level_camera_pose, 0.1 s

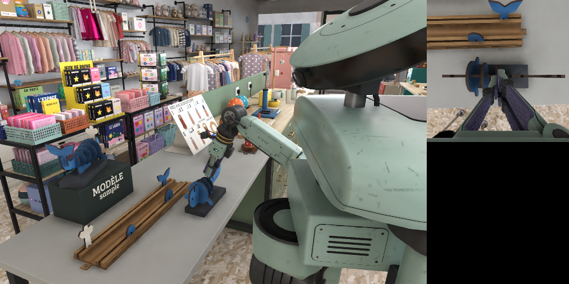R -20 455 970, -36 92 17, 42 0 91, 0. Base. Camera 586, 0 33 94, 100 1 0
R495614492464592517542500591000 B500500500

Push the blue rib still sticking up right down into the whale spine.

R495615492
